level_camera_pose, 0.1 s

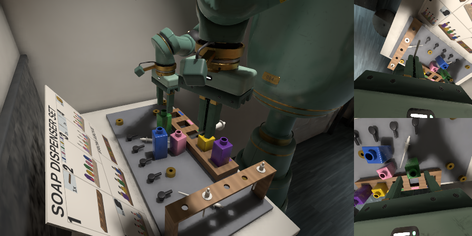R -28 347 620, 0 100 0, -55 0 84, 56. L 64 212 294, 0 100 -1, -75 1 66, 3. Base. Camera 493, 2 54 84, 100 -4 0
R493587405500600500445500584056 L516553324500600499425501566003 B500500500

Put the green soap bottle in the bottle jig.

R493588405 L516553324500600499425501566000
